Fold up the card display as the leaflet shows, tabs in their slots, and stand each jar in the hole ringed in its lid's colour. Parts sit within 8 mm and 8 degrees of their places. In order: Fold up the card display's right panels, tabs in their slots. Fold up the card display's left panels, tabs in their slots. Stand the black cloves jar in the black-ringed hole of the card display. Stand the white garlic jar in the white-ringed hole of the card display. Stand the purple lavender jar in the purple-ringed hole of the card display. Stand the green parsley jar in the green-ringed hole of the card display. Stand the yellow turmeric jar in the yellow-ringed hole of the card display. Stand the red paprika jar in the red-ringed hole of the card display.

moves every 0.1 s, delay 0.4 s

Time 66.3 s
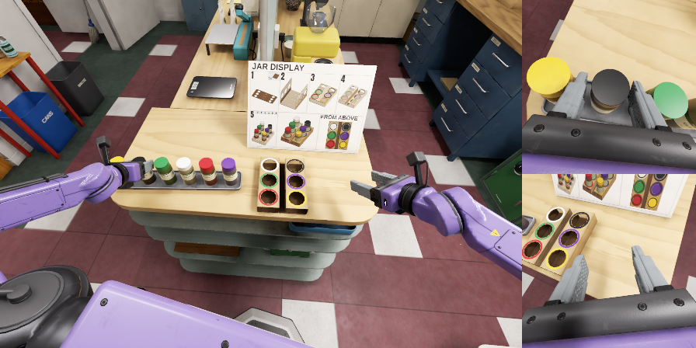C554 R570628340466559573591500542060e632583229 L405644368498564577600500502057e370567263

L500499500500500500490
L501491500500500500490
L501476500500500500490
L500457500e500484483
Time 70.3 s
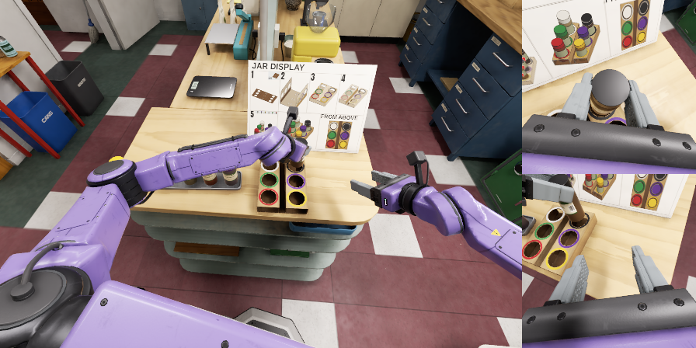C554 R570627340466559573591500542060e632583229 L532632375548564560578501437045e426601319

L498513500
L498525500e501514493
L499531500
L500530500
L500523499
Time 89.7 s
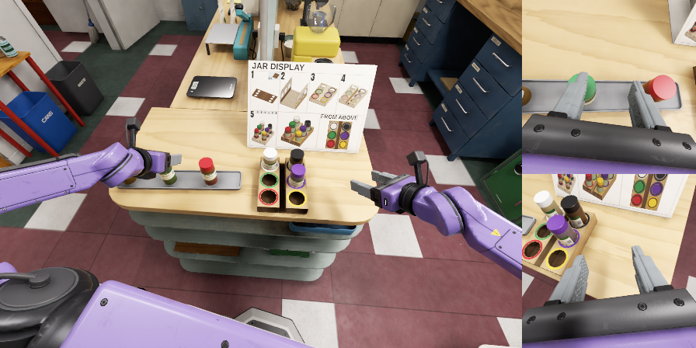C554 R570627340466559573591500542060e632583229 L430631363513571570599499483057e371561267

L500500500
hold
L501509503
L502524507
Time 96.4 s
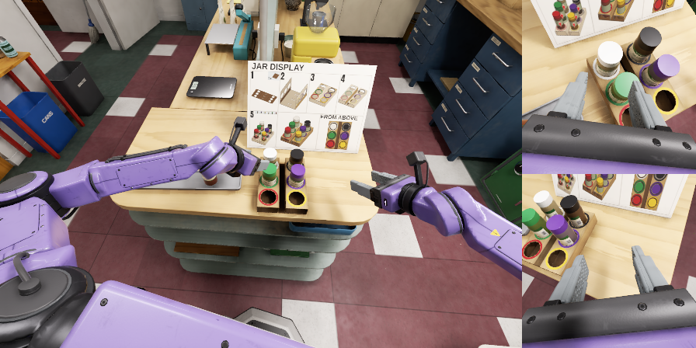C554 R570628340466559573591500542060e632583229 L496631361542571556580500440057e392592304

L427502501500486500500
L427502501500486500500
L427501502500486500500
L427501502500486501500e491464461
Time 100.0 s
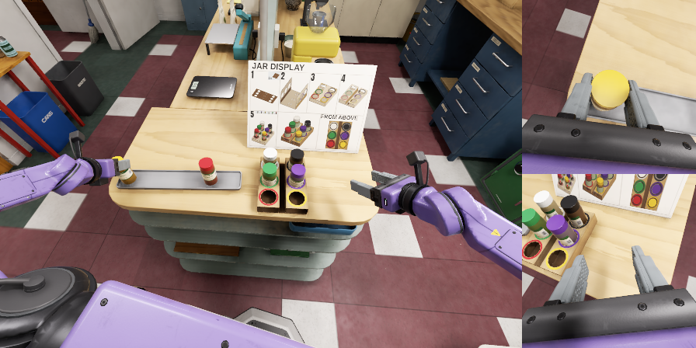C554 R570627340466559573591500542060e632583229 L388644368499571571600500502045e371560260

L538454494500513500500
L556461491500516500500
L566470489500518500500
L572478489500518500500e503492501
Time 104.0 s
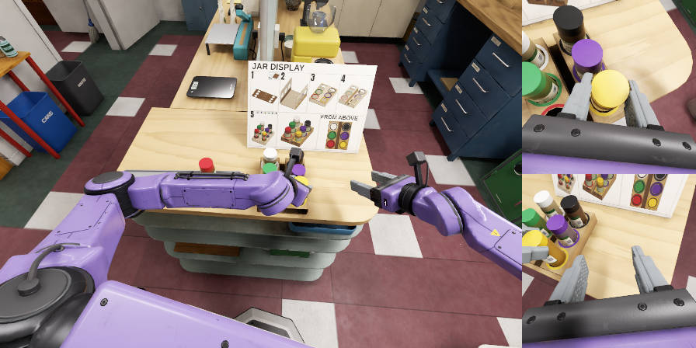C554 R570628340466559573591500542060e632583229 L530640343544571555578500437045e422606315

hold
L500501500499500500514
L500501500499500500512
hold
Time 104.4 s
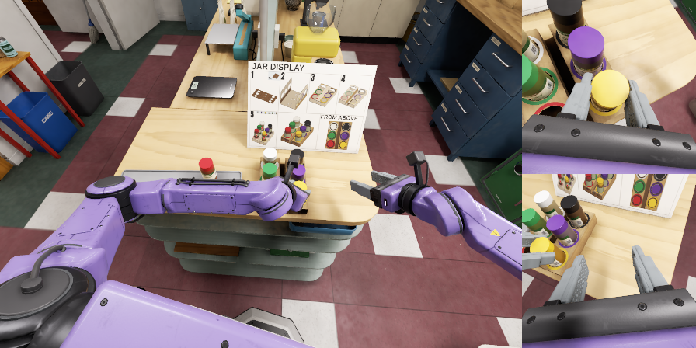C554 R570628340466559573591500542060e632583229 L530645343544570555578500437045e422608314

hold
L499496500
L499479500e500494504
L495459501e498485508
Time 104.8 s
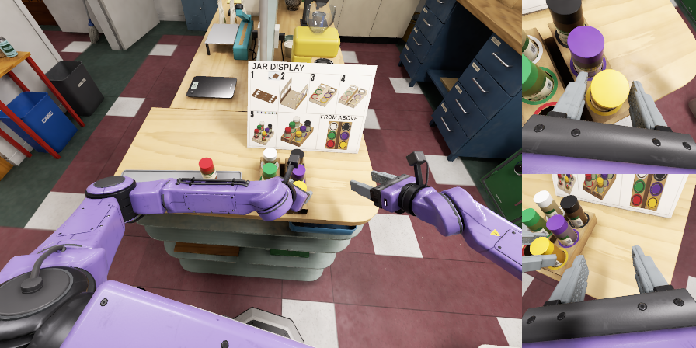C554 R570628340466559573591500542060e632583229 L530645343544571555578500437057e421608314

L484448504500498500500
L469449508500496500500
L455456512500494500500
L446463514500492500500
L440469515500491500500
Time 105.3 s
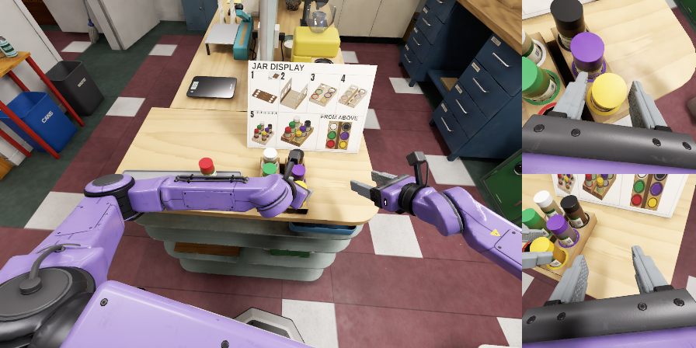C554 R570628340466559573591500542060e632583229 L529640343544571555578500438057e421607315

L438473516500491501500e451479478
L436479517500491501500
L435487517500491501500
L434499517500490500500
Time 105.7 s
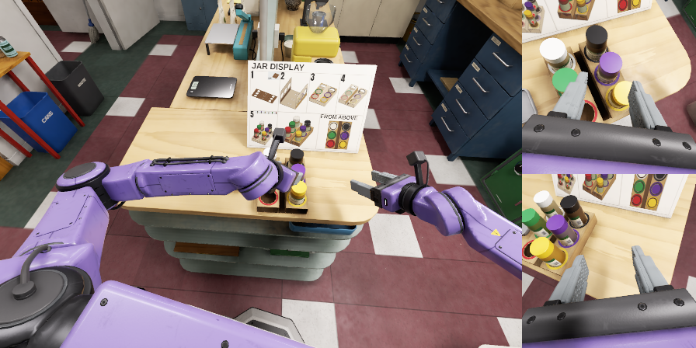C554 R570627340466559573591500542060e632583229 L515624347541571558582500443057e408596314

L434510517500490500500
L436520516500490500500
L438525516500490500500
L439529515500491501500
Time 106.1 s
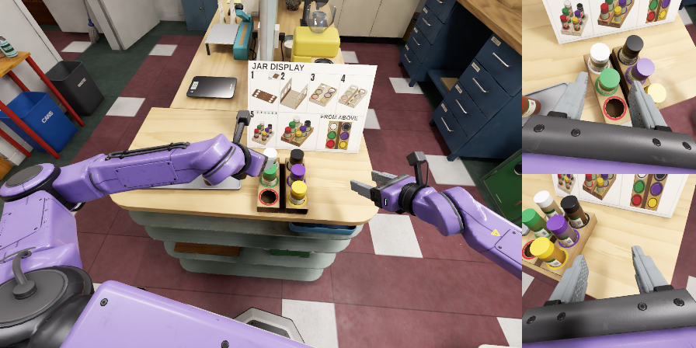C554 R570628340466559573591500542060e632583229 L498618352536571561587500450057e396591307

L441529515500491501500
L449526512
L459520509500496500500
L474513506500498500500
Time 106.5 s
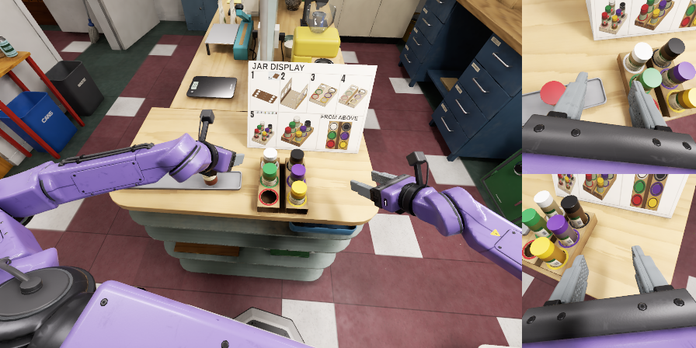C554 R570628340466559573591500542060e632583229 L478622358529571565591499460057e383584294

hold
hold
hold
hold
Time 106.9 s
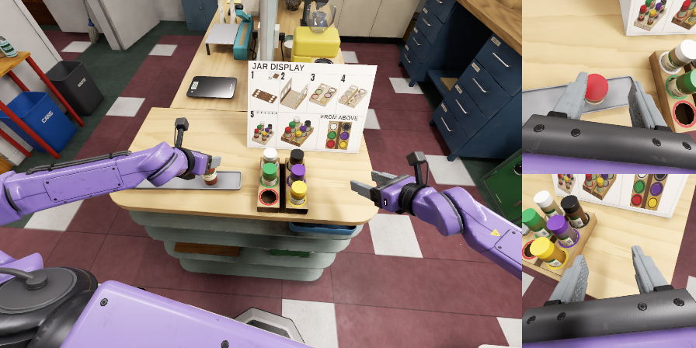C554 R570628340466559573591500542060e632583229 L461631362524571567594500467057e376577284

L501516504
L503530508
L504536510
L503531509
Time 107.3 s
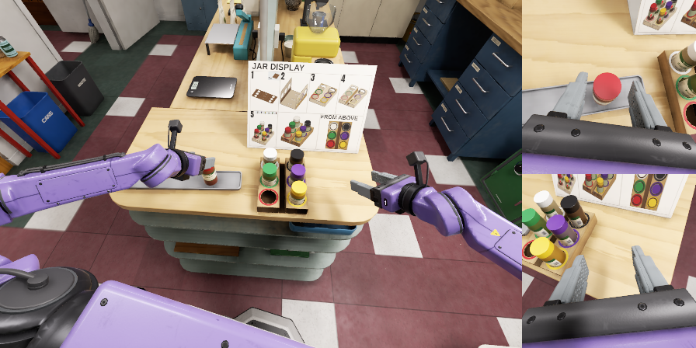C554 R570628340466559573591500542060e632583229 L457632363523571567595500468057e375576283

L502519506
hold
hold
hold
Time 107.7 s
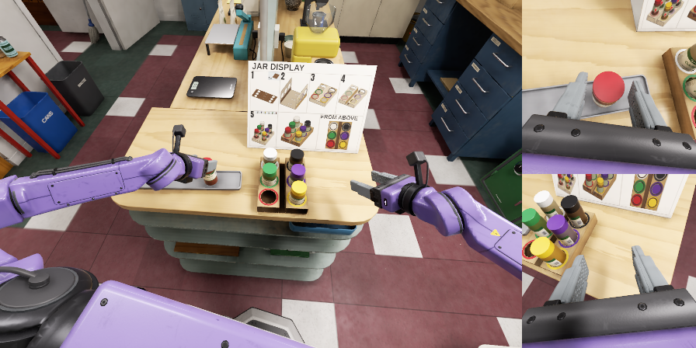C554 R570628340466559573591500542060e632583229 L458639365523571567595500468057e377579285

hold
L500501500500500500460
L500500500500500500460
L500500500500500500490
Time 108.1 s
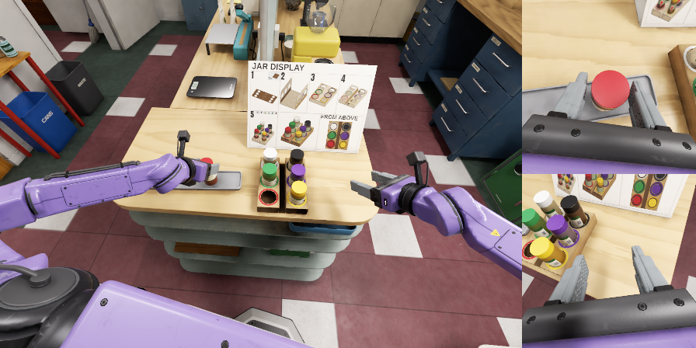C554 R570628340466559573591500542060e632583229 L459644366523571567595500468057e378581287

L500500500500500500490
L500492499500500500490
L501476499
L511463495500503500500
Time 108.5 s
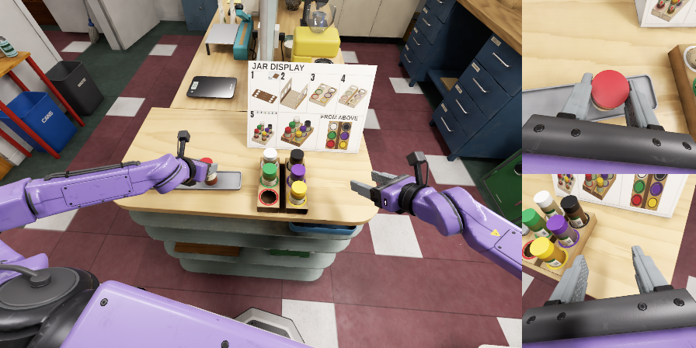C554 R570628340466559573591500542060e632583229 L459644366523571567595500468045e378581287

L530460488500507500500e502500505
L548468480500511500500e510513515
L562482474500513500500e517524524
L569492471500514500500e524531530
L572498470500514500500
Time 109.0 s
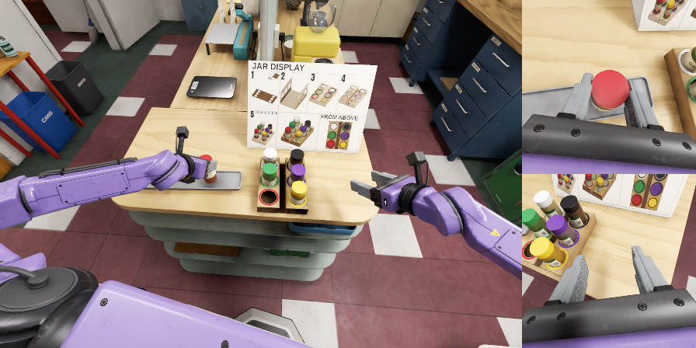C554 R570628340466559573591500542060e632583228 L459639366523571567594500467045e377580286

L572500469500514499500
L572501468500514499500
L565502471500513499500e541527530
L553504476500510500500e536524523
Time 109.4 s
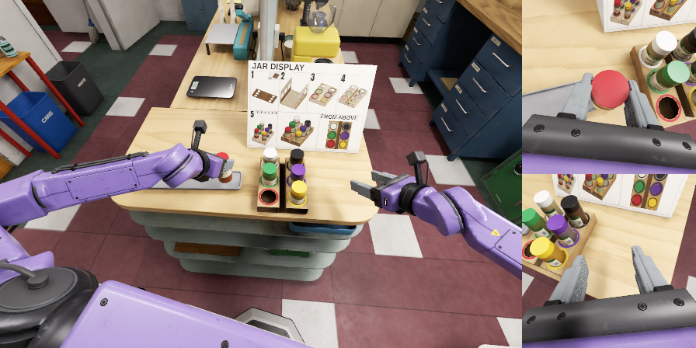C554 R570627340466559573591500542060e632583229 L476631359531571563589500455045e381585292

L537505484500507500500
hold
hold
L502500498
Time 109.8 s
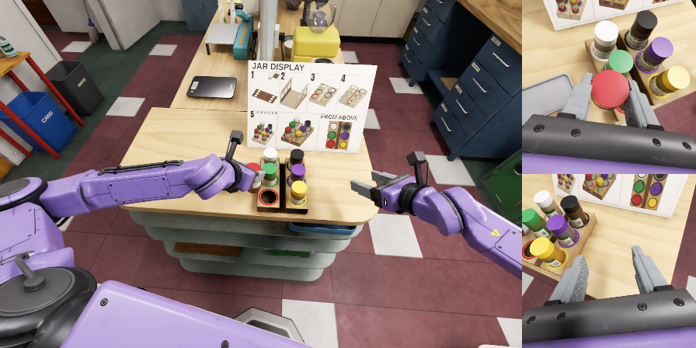C554 R570627340466559573591500542060e632583229 L499631349541571558582500442045e394595303

hold
hold
L500506500
L500513500
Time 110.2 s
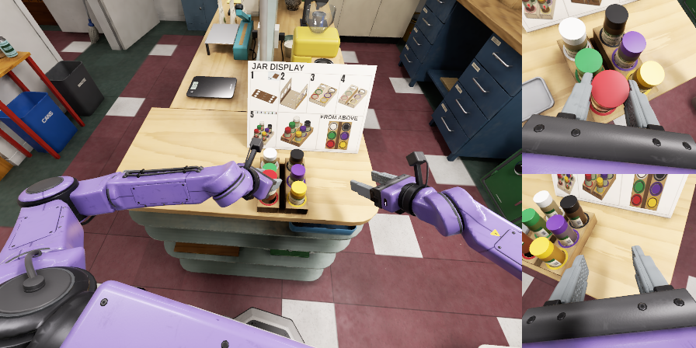C554 R570628340466559573591500542060e632583229 L508633345544571555578500438045e400600307

L499524499
L499531499
L499529499
L500522499
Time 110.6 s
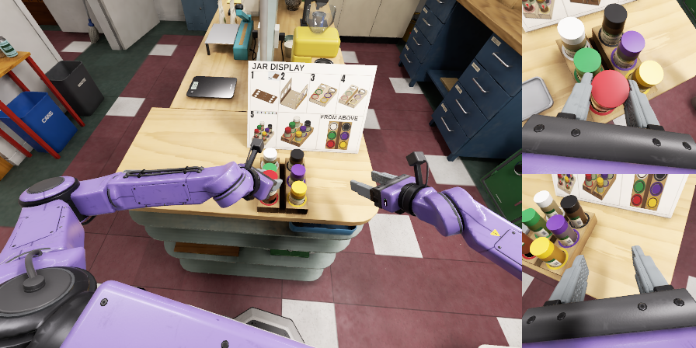C554 R570628340466559573591500542060e632583229 L508633345544571555578500438045e400600307

L500513499
L500506499
hold
hold
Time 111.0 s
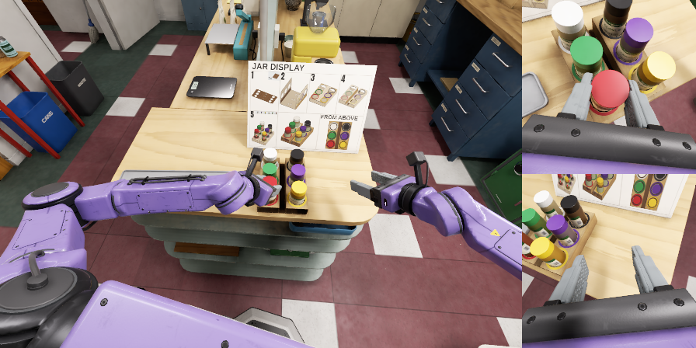C554 R570628340466559573591500542060e632583229 L508642345544571555578500438045e400603305

hold
L500500500500500500515
L500500500500500500512
hold
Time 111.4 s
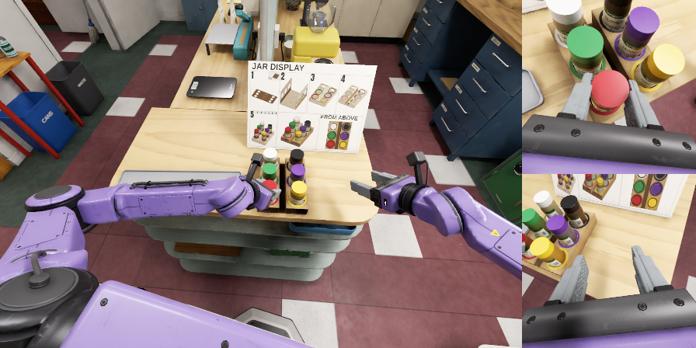C554 R570628340466559573591500542060e632583229 L508645344544571555578500438045e400604305

hold
L499489500
L499470501
L493452502e493482505
L485443504
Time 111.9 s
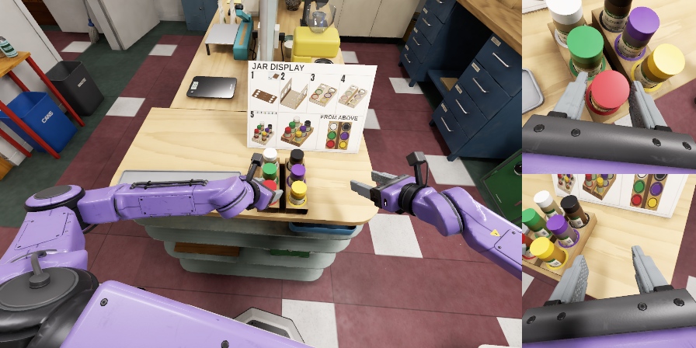C554 R570628340466559573591500542060e632583229 L508645344544571555578500438057e400604305

L474444506500500500518
L465448509
L456456512
L450465514
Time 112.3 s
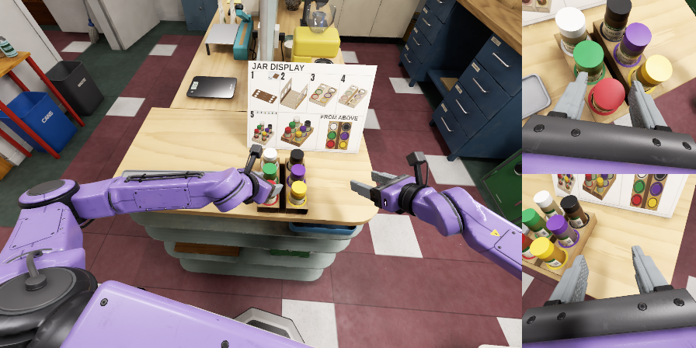C554 R570628340466559573591500542060e632583229 L507636345544571555578500438057e400601306

L444479515
L442494516
L445506515
L454511513
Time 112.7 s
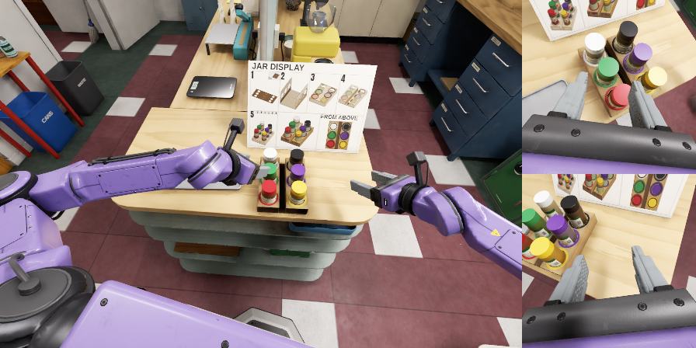C554 R570628340466559573591500542060e632583229 L494618349544571555578500438057e388587300

L467510509
L481507505
hold
hold
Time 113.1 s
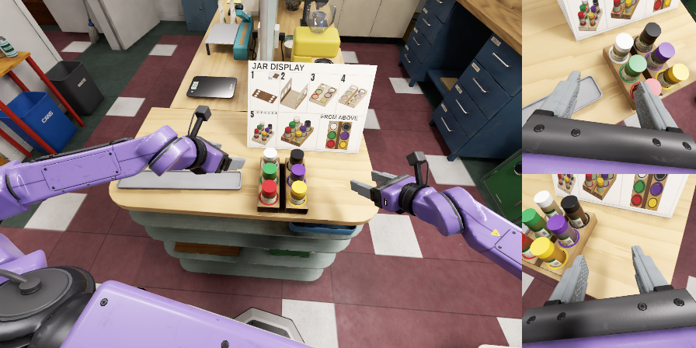C554 R570627340466559573591500542060e632583229 L478617353544571555578500437075e379579290

hold
hold
hold
hold
